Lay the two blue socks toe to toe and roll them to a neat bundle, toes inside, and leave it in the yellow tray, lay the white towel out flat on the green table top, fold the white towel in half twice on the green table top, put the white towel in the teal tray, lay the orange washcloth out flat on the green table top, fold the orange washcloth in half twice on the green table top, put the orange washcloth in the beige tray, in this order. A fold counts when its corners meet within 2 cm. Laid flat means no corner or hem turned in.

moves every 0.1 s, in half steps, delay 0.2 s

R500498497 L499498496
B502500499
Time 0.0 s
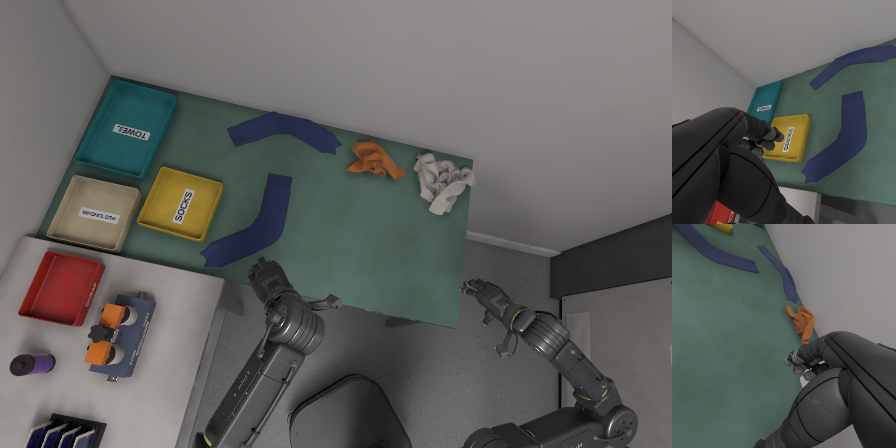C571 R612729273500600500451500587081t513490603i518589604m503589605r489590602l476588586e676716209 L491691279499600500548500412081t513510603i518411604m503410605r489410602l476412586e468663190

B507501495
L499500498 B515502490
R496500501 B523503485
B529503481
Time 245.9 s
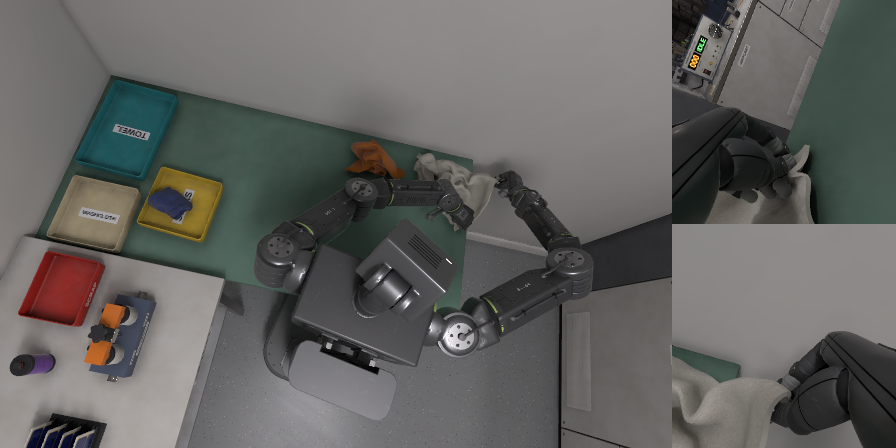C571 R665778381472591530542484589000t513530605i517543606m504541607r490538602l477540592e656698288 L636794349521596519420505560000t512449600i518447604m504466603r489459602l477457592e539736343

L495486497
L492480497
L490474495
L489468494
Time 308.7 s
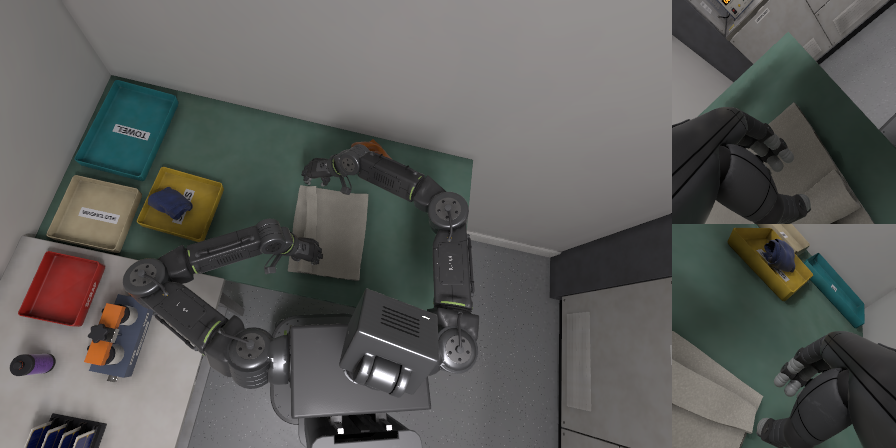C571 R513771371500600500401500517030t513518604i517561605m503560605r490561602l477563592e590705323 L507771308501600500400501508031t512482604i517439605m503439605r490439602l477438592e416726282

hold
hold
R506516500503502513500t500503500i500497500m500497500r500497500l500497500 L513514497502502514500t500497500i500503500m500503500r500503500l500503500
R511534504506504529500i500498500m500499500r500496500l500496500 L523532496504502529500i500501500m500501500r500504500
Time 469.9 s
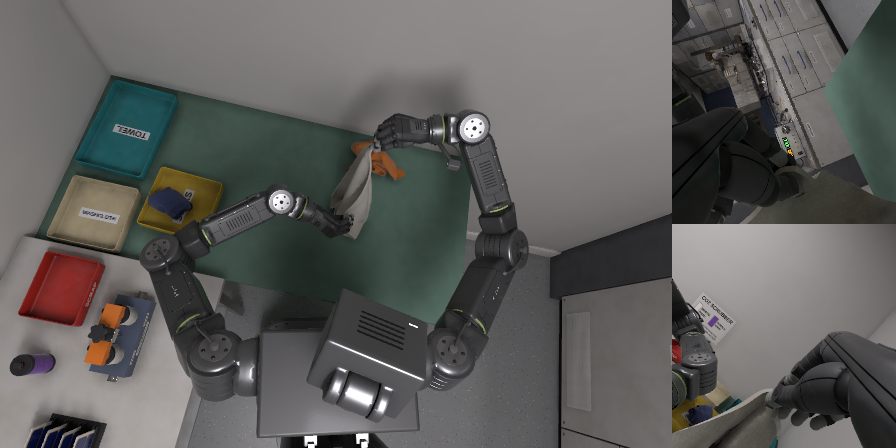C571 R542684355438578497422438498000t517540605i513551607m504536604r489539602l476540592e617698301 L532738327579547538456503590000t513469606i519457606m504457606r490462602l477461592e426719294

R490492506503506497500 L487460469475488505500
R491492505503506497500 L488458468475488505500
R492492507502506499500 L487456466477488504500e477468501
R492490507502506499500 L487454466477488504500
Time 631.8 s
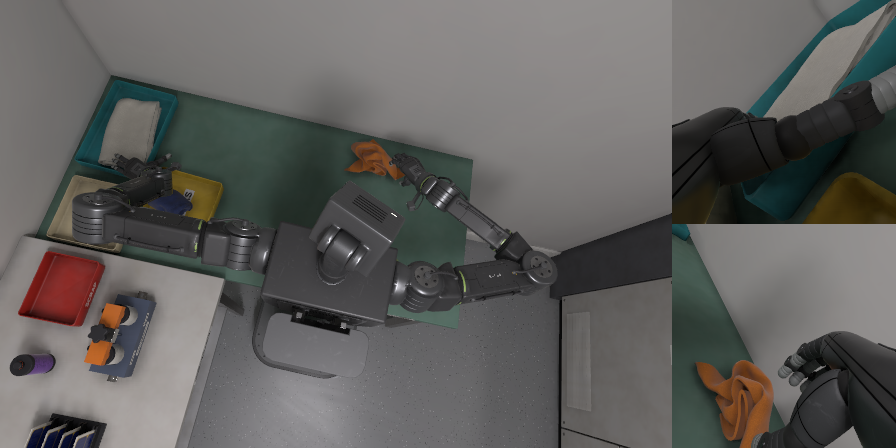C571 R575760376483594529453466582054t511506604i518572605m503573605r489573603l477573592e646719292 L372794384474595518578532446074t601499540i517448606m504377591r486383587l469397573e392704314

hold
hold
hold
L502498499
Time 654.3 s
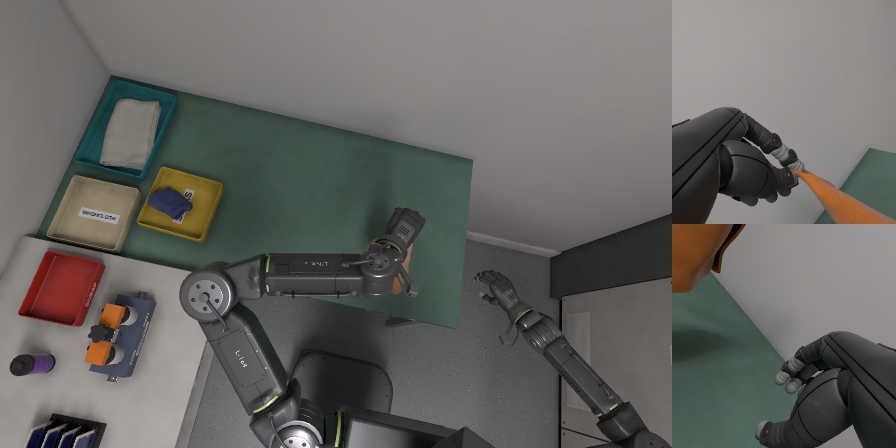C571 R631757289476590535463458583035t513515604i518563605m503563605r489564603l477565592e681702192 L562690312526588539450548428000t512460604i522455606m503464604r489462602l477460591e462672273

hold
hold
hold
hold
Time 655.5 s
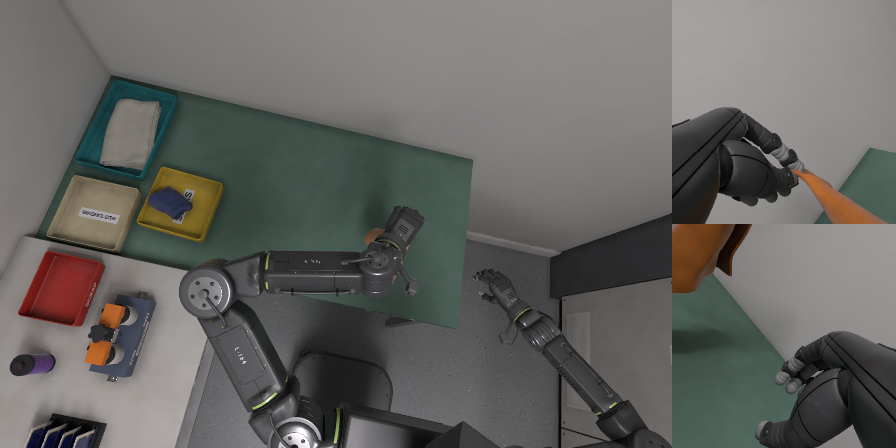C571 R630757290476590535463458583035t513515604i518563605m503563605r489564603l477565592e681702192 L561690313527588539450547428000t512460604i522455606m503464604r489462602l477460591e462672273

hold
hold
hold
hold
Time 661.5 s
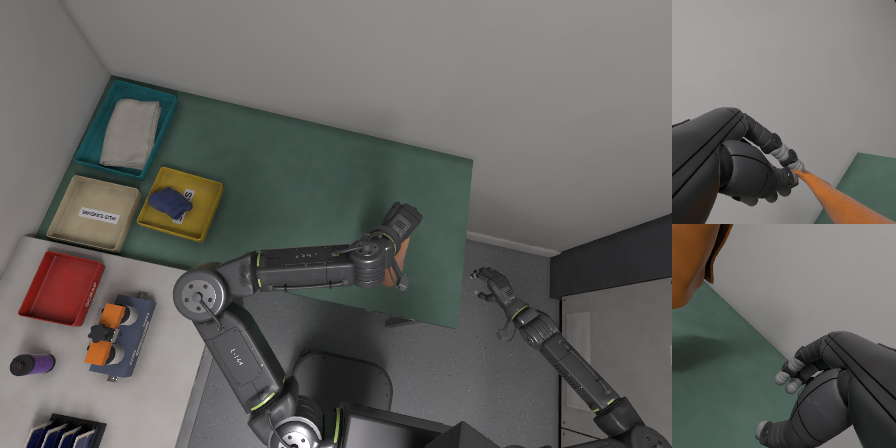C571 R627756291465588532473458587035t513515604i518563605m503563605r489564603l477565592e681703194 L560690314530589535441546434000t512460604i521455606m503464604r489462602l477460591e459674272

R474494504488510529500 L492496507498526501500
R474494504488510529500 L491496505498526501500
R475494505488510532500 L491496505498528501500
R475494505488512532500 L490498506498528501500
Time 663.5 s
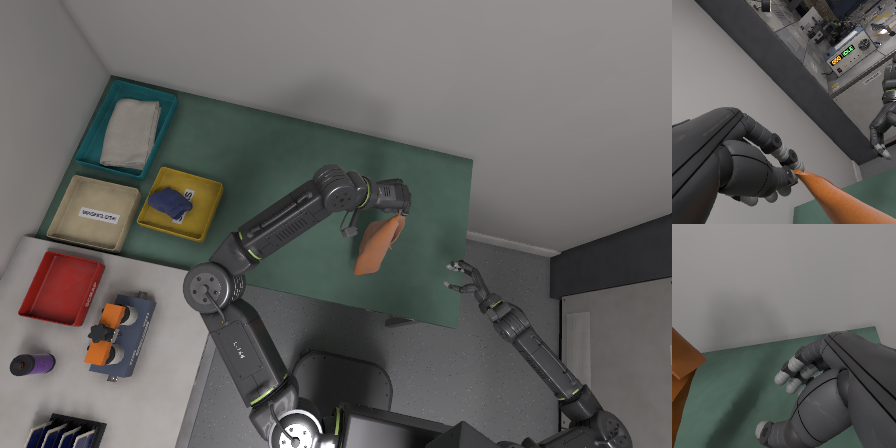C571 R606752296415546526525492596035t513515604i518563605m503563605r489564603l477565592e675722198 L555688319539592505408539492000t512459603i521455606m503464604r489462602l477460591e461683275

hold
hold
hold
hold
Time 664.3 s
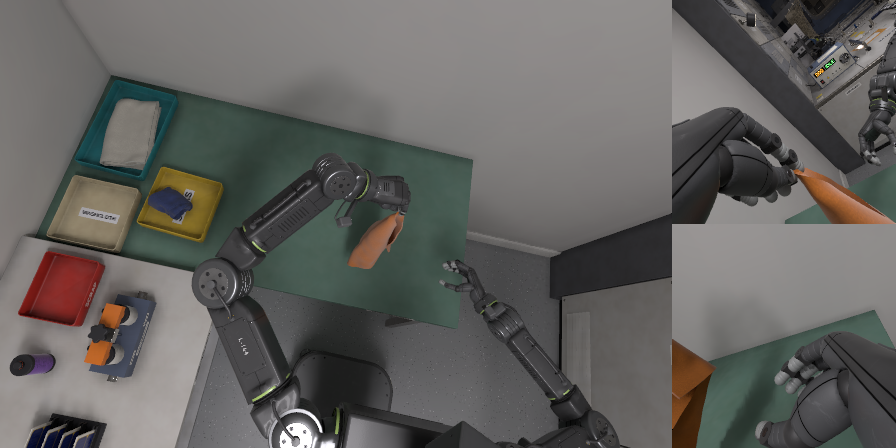C571 R603752297412538528530500595035t513515604i518563605m503563605r489564603l477565592e672728198 L555688320538592500408538501000t512458603i521455606m503464604r489462602l477460591e465684277

hold
hold
hold
hold
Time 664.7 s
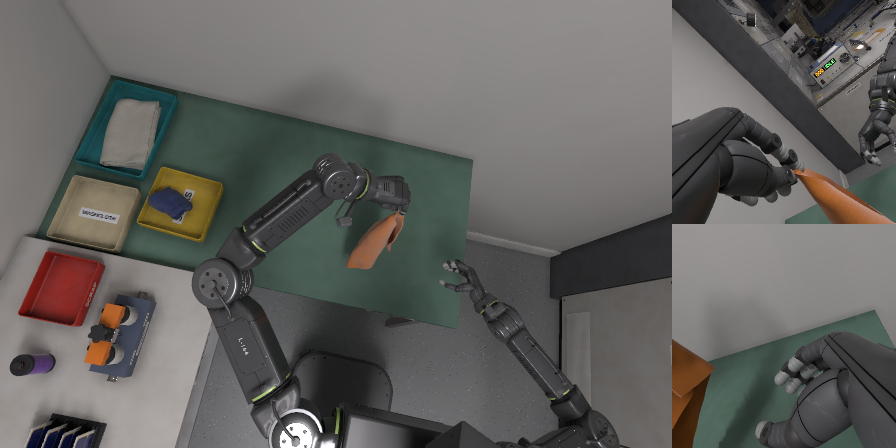C571 R603752297412538528530500595035t513515604i518563605m503563605r489564603l477565592e672728198 L555688320538592500408538501000t512458603i521455606m503464604r489462602l477460591e465684277

hold
hold
hold
hold
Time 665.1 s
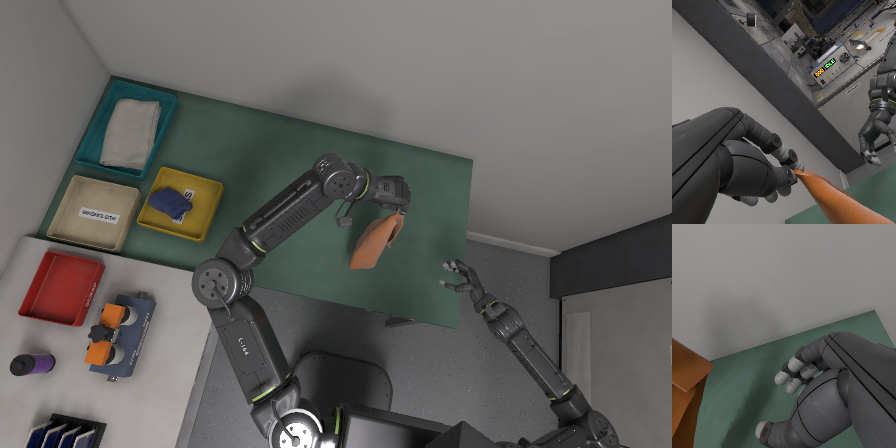C571 R603752297412538528530500595035t513515604i518563605m503563605r489564603l477565592e672728198 L555688320538592500408538501000t512458603i521455606m503464604r489462602l477460591e465684277

hold
hold
hold
hold
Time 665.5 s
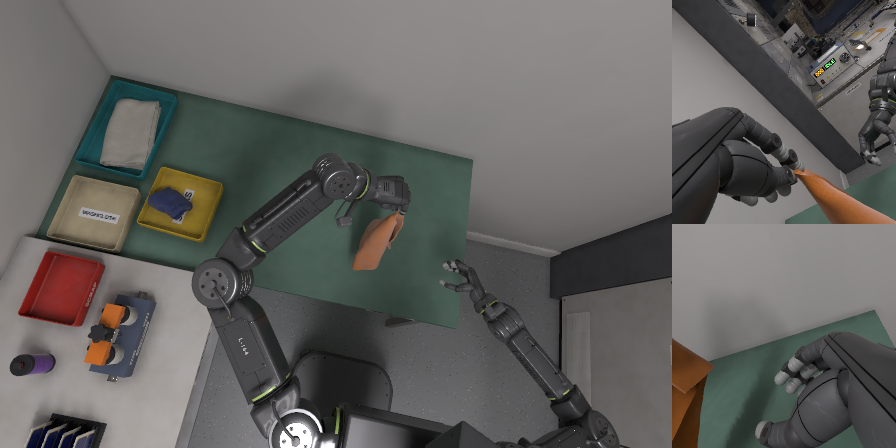C571 R603752297412538528530500595035t513515604i518563605m503563605r489564603l477565592e672728198 L555688320538592500408538501000t512458603i521455606m503464604r489462602l477460591e465684277

hold
hold
hold
hold
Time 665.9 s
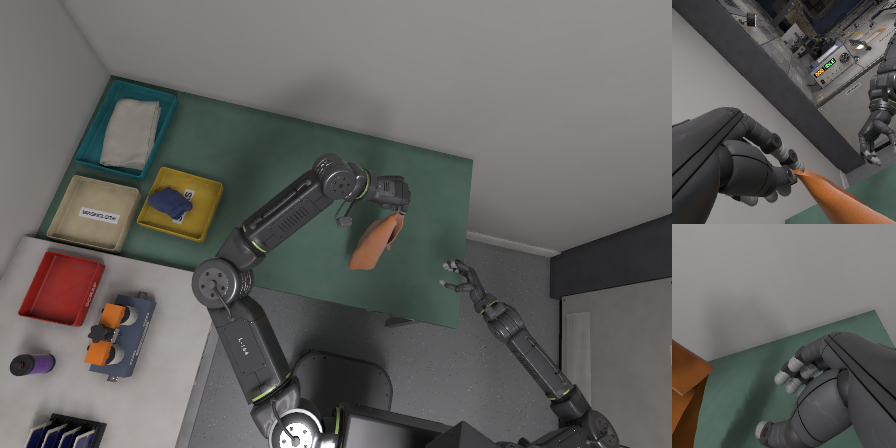C571 R603752297412538528530500595035t513515604i518563605m503563605r489564603l477565592e672728198 L555688320538592500408538501000t512458603i521455606m503464604r489462602l477460591e465684277

hold
hold
hold
hold
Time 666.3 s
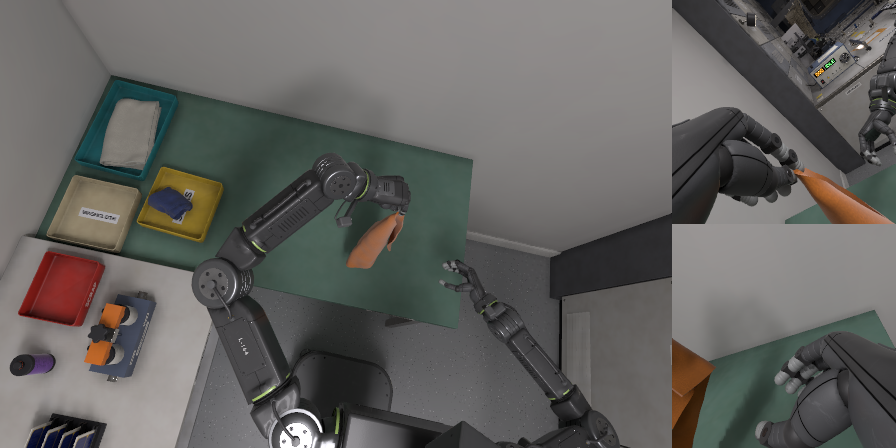C571 R603752297412538528530500595035t513515604i518563605m503563605r489564603l477565592e672728198 L555688320538592500408538501000t512458603i521455606m503464604r489462602l477460591e465684277

hold
hold
hold
hold
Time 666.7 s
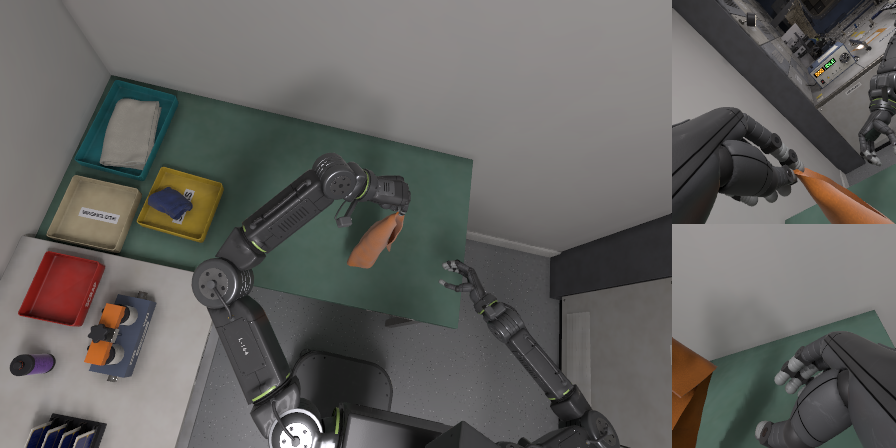C571 R603752297412538528530500595035t513515604i518563605m503563605r489564603l477565592e672728198 L555688320538592500408538501000t512458603i521455606m503464604r489462602l477460591e465684277

hold
hold
hold
hold
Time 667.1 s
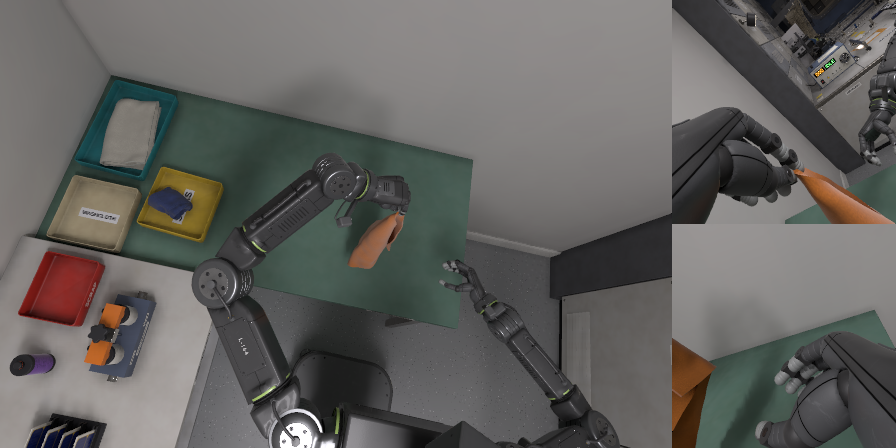C571 R603752297412538528530500595035t513515604i518563605m503563605r489564603l477565592e672728198 L555688320538592500408538501000t512458603i521455606m503464604r489462602l477460591e465684277

hold
hold
hold
hold
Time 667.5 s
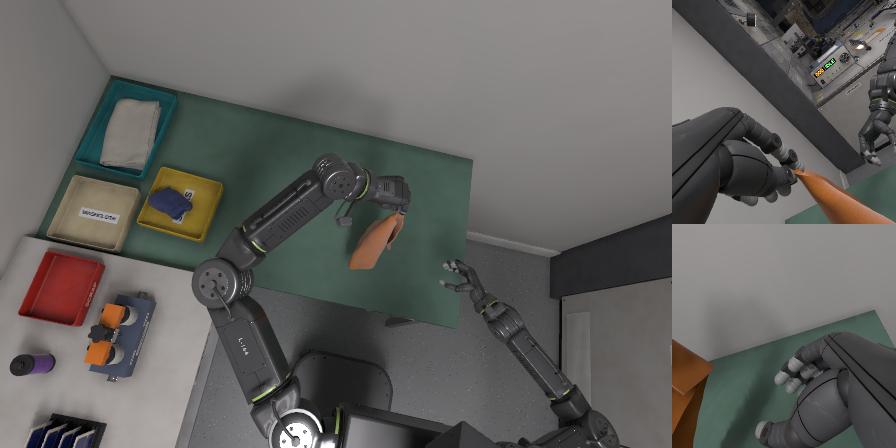C571 R603752297412538528530500595035t513515604i518563605m503563605r489564603l477565592e672728198 L555688320538592500408538501000t512458603i521455606m503464604r489462602l477460591e465684277

hold
hold
hold
hold
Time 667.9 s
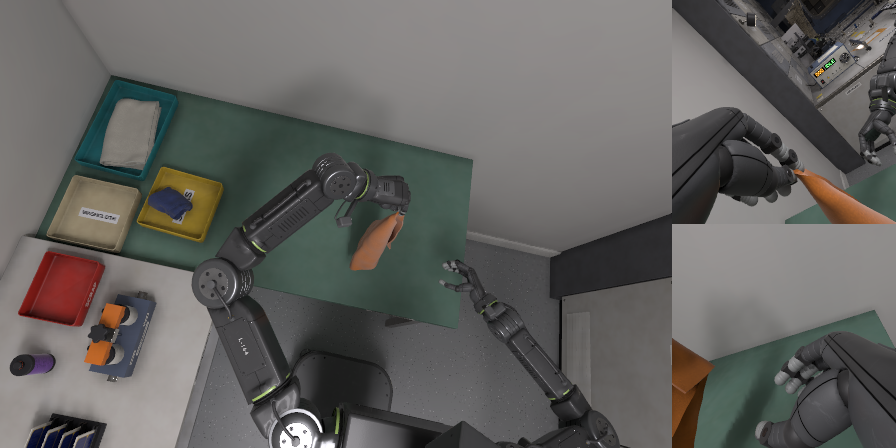C571 R603752297412538528530500595035t513515604i518563605m503563605r489564603l477565592e672728198 L555688320538592500408538501000t512458603i521455606m503464604r489462602l477460591e465684277

hold
hold
hold
hold
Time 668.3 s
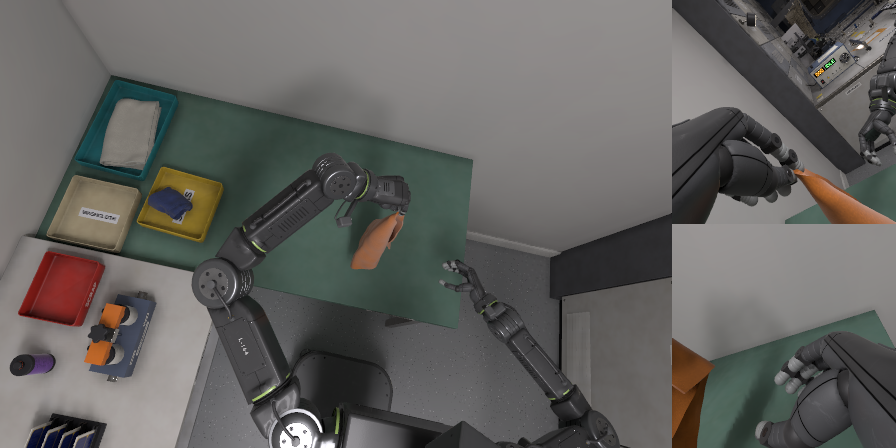C571 R603752297412538528530500595035t513515604i518563605m503563605r489564603l477565592e672728198 L555688320538592500408538501000t512458603i521455606m503464604r489462602l477460591e465684277

hold
hold
R493498501501504502500t500504500i500496500m500495500r500495500l500496500 L503498497500496500500
R491498505501506502500i500498500m500499500 L506498498502490499500
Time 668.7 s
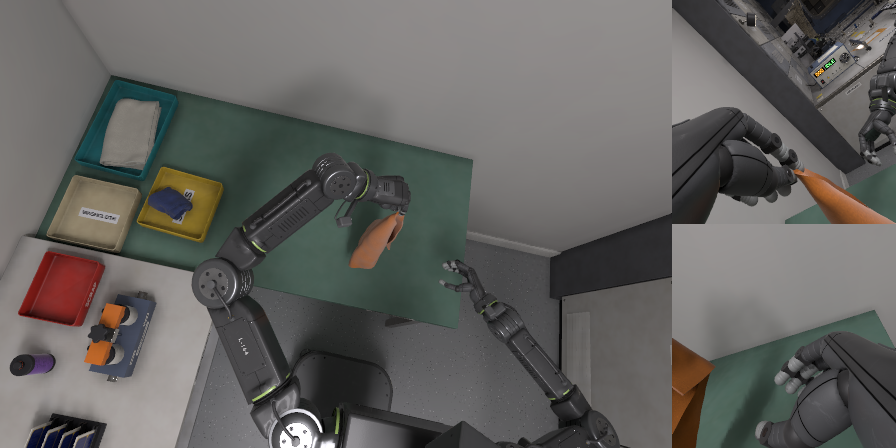C571 R603752297412538528530500595035t513515604i518563605m503563605r489564603l477565592e672728198 L555688320538592500408538501000t512458603i521455606m503464604r489462602l477460591e465684277

R489498509503508503500t501513498i500494499m500497499 L509498498502486499500
R491496511503510503500t500502500i500498500m500498500 L509498498502482499500
R489496512503512503500t500507498i500495499m500496499l500499500 L510498499502482499500
R490496513503512503500t499496501i500501501m500499501 L511498498502482499500e495486494
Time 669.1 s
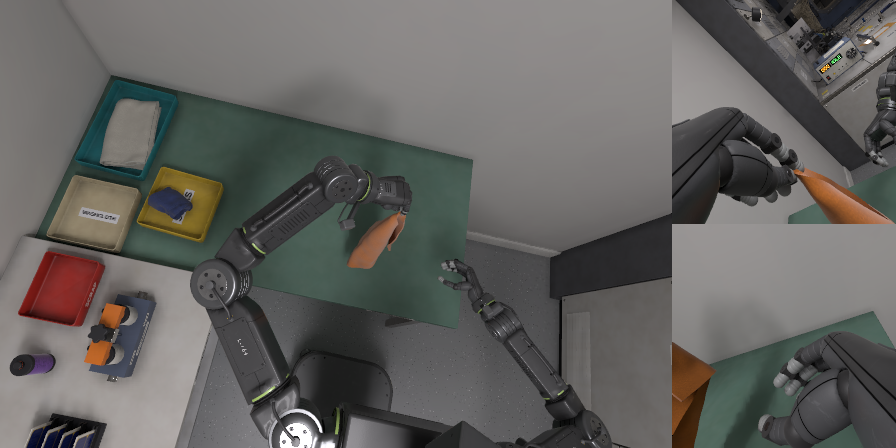C571 R602751298412537530532499595024t513523604i518558605m503561605r489559603l477561592e671731197 L556688320538592502408538496000t512458603i521455606m503464604r489462602l477460591e464684277

R490496513501512502500 L513498497502482499500
R492496512501510502500 L512498495500482500500
R491494511503510503500 L510498497499482498500
R491494511503512503500 L510498497499482498500
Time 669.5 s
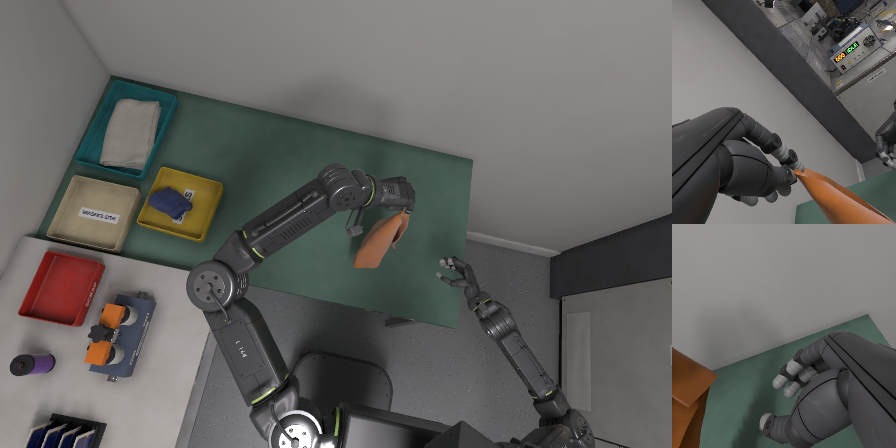C571 R600751301414535536538499592025t512521604i518559606m503559606r489559603l477561592e666738197 L558688321538592507409539487000t512457603i521455606m503464604r489462602l477460591e463682276

R489496512501512504500 L511500498502480499500
R490496513501512504500 L513498497502482499500
R490496513503510503500 L513500497502482499500
R490496513503510503500 L513498497502482499500
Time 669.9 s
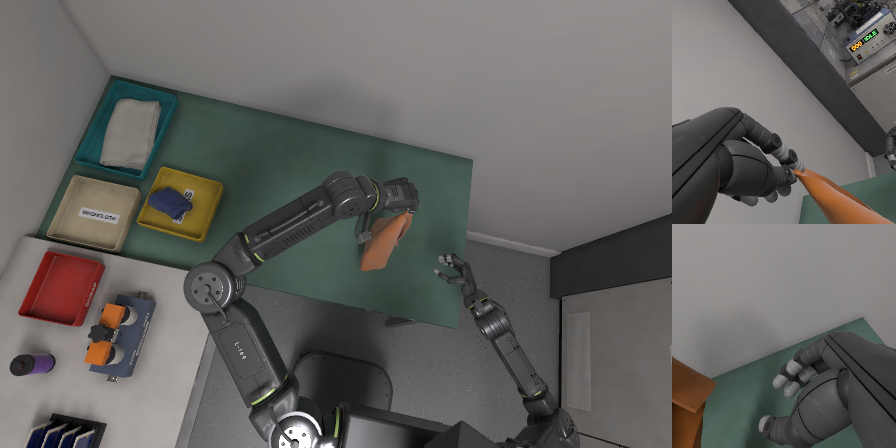C571 R599750303415533542544499590026t512520604i518559606m503559606r489559603l477561592e662744197 L560688321538592510411539478000t512457603i521455606m503464604r489462602l477460591e462680275

R492496512501510502500 L511498498502482499500i495513495
R491494511501512502500 L510498497502482499500
R491494511500512503500 L510498497502482499500
R491494511501512504500 L511498498500482500500i498515494
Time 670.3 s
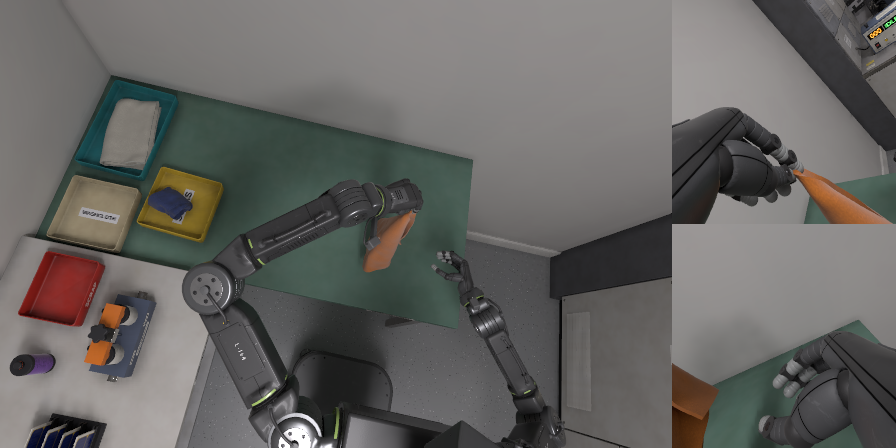C571 R598750306417532546548499587026t512520604i518559606m503559606r489559603l477561592e657749198 L562688321537592515414540469000t511457603i520455606m503464604r489462602l477460591e462678275

R492494512503510503500 L513498497499482498500
R492494512503510503500 L513498497499482498500e506476498
R489494512503510503500 L511498498502480499500i494510496
R489494512503512503500 L511498498502482499500t503492496
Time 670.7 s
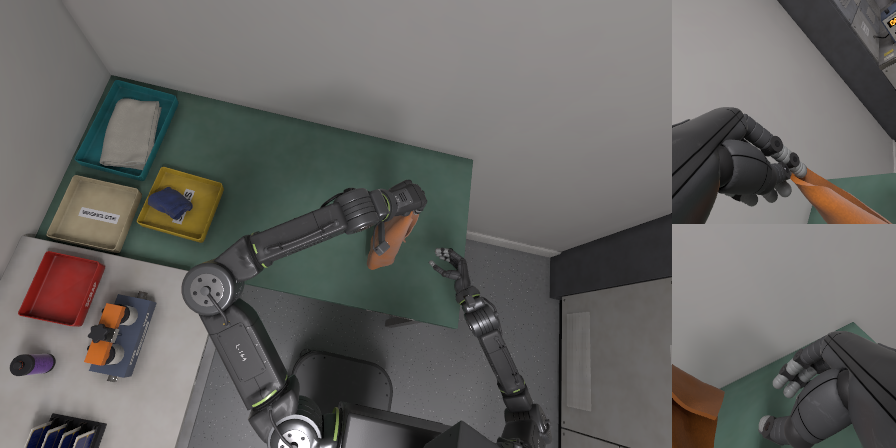C571 R596749308420530552554499584026t512520604i518559606m503559606r489559603l477561592e651754199 L564688321536592518417540461000t512450600i521462604m503465603r489462602l477460591e462676274

R489496512501512502500 L511500498502482499500
R491496511501510502500 L513498497502482499500i497509496
R494496508501508502500
hold
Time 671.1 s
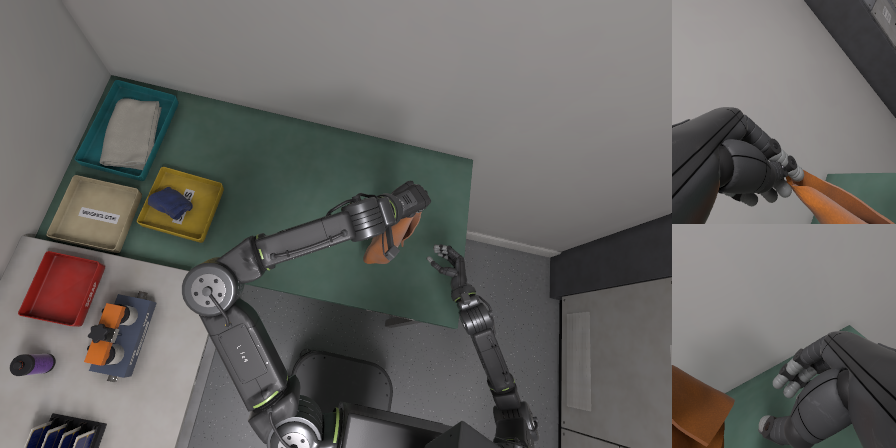C571 R595748310423528557559499581026t512520604i518559606m503559606r489559603l477561592e645757200 L565688321535591522422541452000t511449599i519460605m503465603r489462602l477460591e463672274

hold
hold
hold
hold
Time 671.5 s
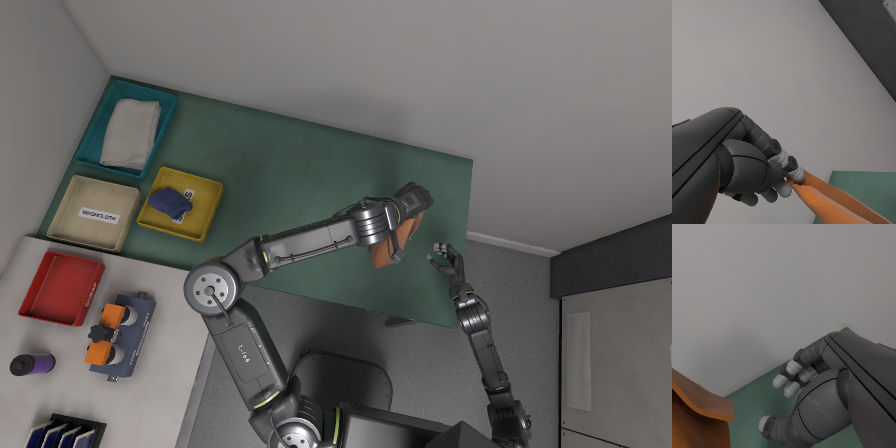C571 R595748311424528559561499579026t512520604i518559606m503559606r489559603l477561592e642759201 L566688321534591524424541449000t511449599i520461605m503465603r489462602l477460591e464671274

hold
hold
R500500497 L502498496
hold
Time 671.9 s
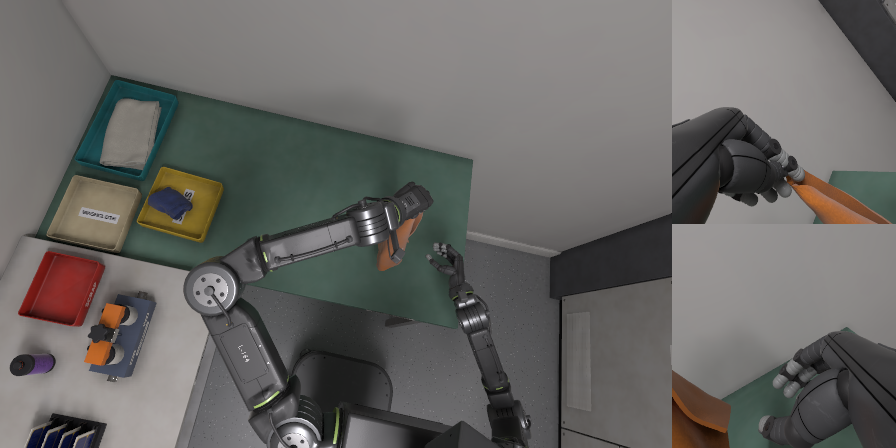C571 R595748311424528559561499579026t512520604i518559606m503559606r489559603l477561592e642759201 L566688321534591524424541449000t511449599i520461605m503465603r489462602l477460591e464671274

hold
hold
hold
hold
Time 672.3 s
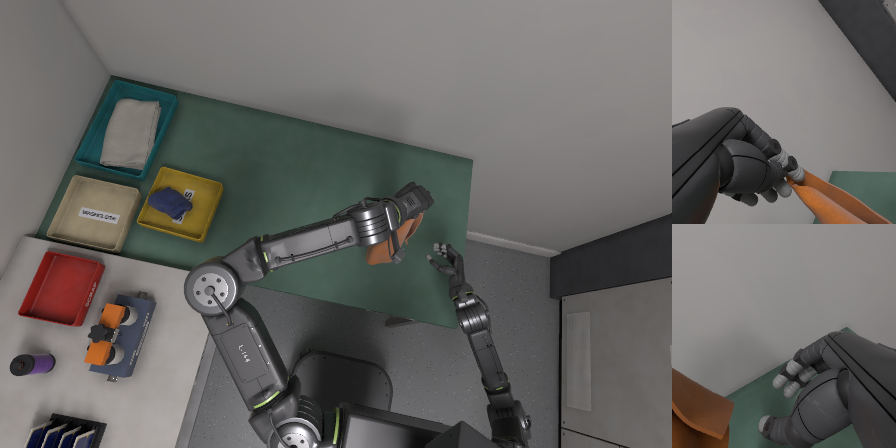C571 R595748311424528559561499579026t512520604i518559606m503559606r489559603l477561592e642759201 L567688321534591524424541449000t511449599i520461605m503465603r489462602l477460591e464671274

hold
hold
hold
hold
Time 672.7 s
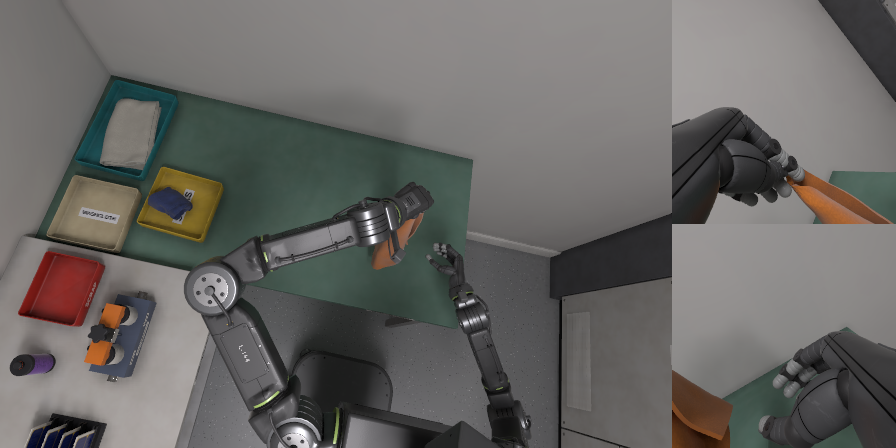C571 R595748311424528559561499579026t512520604i518559606m503559606r489559603l477561592e642759201 L567688321534591524424541449000t511449599i520461605m503465603r489462602l477460591e464671274

hold
hold
hold
hold
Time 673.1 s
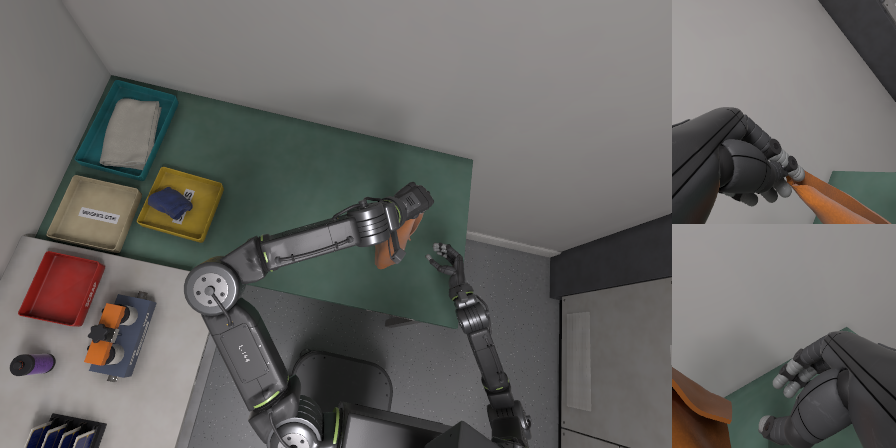C571 R595748311424528559561499579026t512520604i518559606m503559606r489559603l477561592e642759201 L567688321534591524424541449000t511449599i520461605m503465603r489462602l477460591e464671274

hold
hold
hold
hold
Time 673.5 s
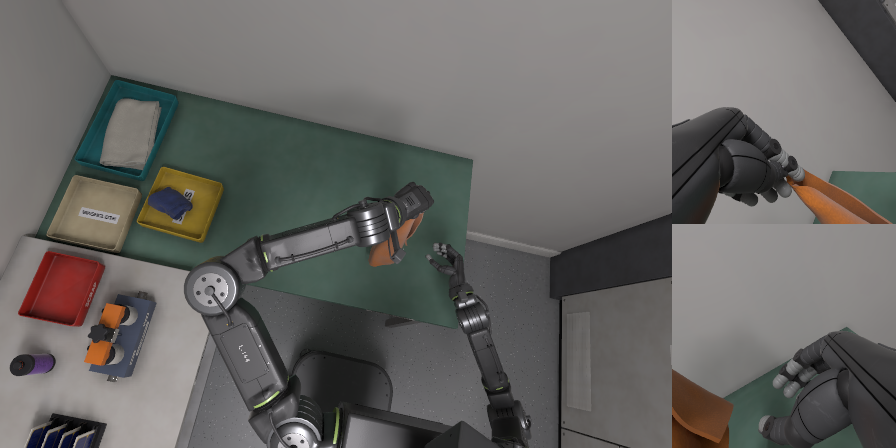C571 R595748311424528559561499579026t512520604i518559606m503559606r489559603l477561592e642759201 L567688321534591524424541449000t511449599i520461605m503465603r489462602l477460591e464671274

hold
hold
hold
hold
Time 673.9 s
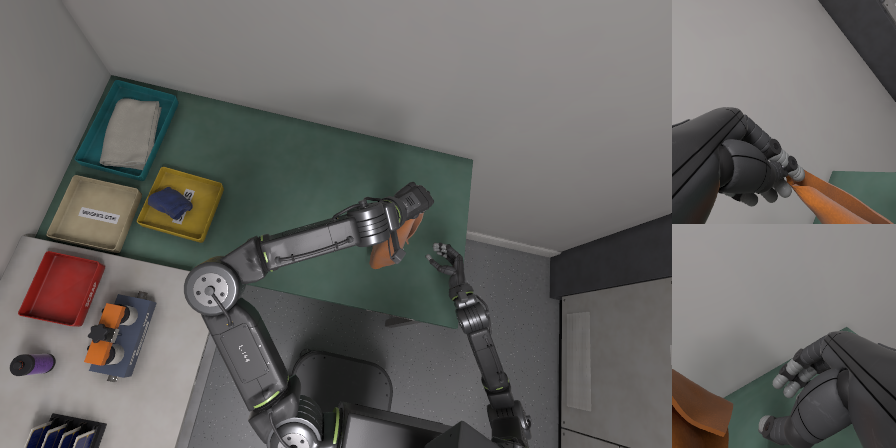C571 R595748311424528559561499579026t512520604i518559606m503559606r489559603l477561592e642759201 L567688321534591524424541449000t511449599i520461605m503465603r489462602l477460591e464671274

hold
hold
hold
hold
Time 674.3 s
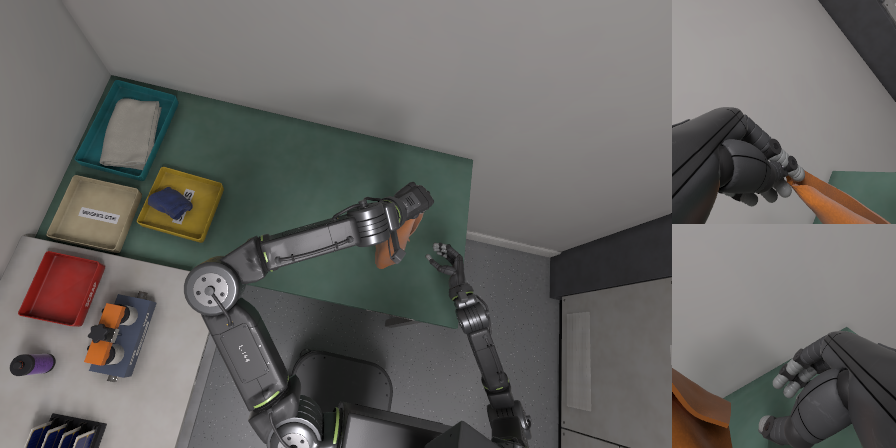C571 R595748311424528559561499579026t512520604i518559606m503559606r489559603l477561592e642759201 L567688321534591524424541449000t511449599i520461605m503465603r489462602l477460591e464671274

hold
hold
hold
hold
